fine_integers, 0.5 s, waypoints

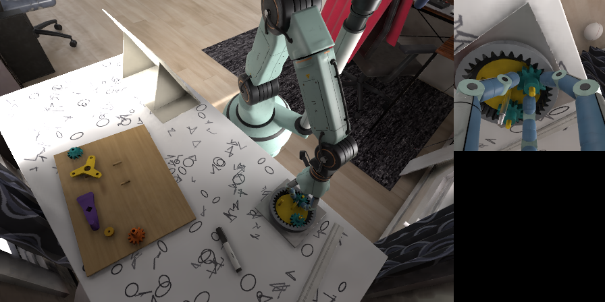R 224 320 44, 1 0 -100, -26 97 0, 31, tips 0 -23 146, 21 12 146, -20 11 146. Base. Camera 686 252 753, -54 -26 -80, -54 84 9
22428,31981,4412,-4117,31077,36,3092,0,-2310,14636,2089,1212,14620,-2011,1144,14620,0,0,0

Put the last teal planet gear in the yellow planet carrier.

22486,31685,8100,-4349,31048,33,3404,0,-2551,14639,2153,1281,14620,-2215,1237,14620,-55,-24,0
